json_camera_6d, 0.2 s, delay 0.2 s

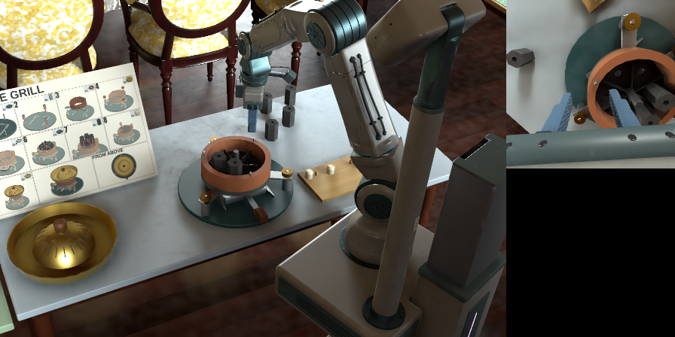R -1 -122 1877, -3 77 63, -6 63 -77, 50. Base. Camera 1259, 3 -77 -63
{"arm": {"position": [-0.001, -0.122, 1.877], "rotation": [0.998, 0.058, -0.025, -0.056, 0.630, -0.774], "gripper": 0.050}, "base": [0.000, 0.000, 0.000]}

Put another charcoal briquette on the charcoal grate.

{"arm": {"position": [0.031, -0.170, 1.947], "rotation": [0.998, 0.053, -0.018, -0.048, 0.631, -0.775], "gripper": 0.050}, "base": [0.000, 0.000, 0.000]}
